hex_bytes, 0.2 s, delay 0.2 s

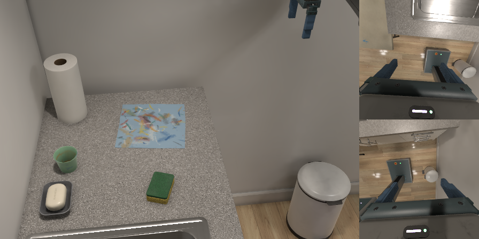R 335 559 1055, 0 100 0, -12 0 99, 110. L 264 689 252, 0 100 0, -12 0 99, 110. Camera 987, 0 66 75, 100 1 0

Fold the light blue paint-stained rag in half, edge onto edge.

9C38B47A98AB90E837000800800800800800800000
